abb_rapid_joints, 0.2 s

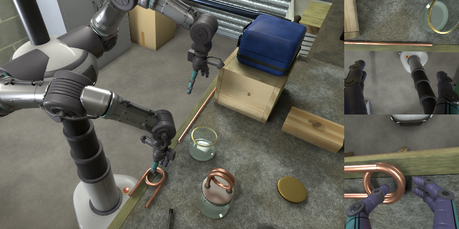R joints 112 -13 29 61 -32 -59 -51, 403 -21 25, 1 -10 -99, -5 99 -10, 29, tips 0 -21 96, 8 20 97, -8 20 97. L joints 147 -3 -10 81 9 -67 80, 384 210 184, 0 0 -100, 0 -100 0, 83, tips 0 50 96, 8 -49 97, -8 -49 97. Torso joints 421. Camera 630 -330 652, -36 59 -72, 84 55 2
T_ROB_R: MoveAbsJ [112.5,-13.0,29.0,60.7,-32.3,-59.4,-50.9], vmax, fine, tool0;
T_ROB_R: g_MoveTo 29.3;
T_ROB_R: Set_thumb [0.0,-20.8,95.7];
T_ROB_R: Set_index [7.6,19.8,97.0];
T_ROB_R: Set_middle [-7.6,19.8,97.0];
T_ROB_L: MoveAbsJ [146.6,-3.3,-10.3,80.8,9.1,-66.9,79.6], vmax, fine, tool0;
T_ROB_L: g_MoveTo 83.2;
T_ROB_L: Set_thumb [0.0,50.0,96.0];
T_ROB_L: Set_index [7.6,-49.4,96.7];
T_ROB_L: Set_middle [-7.6,-49.4,96.7];
Set_torso [421.4];

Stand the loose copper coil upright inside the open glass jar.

T_ROB_R: MoveAbsJ [111.4,-13.9,28.3,59.6,-32.6,-60.0,-50.7], vmax, fine, tool0;
T_ROB_R: g_MoveTo 30.1;
T_ROB_R: Set_thumb [0.0,-21.6,96.5];
T_ROB_R: Set_index [7.6,20.2,96.6];
T_ROB_R: Set_middle [-7.6,20.2,96.6];
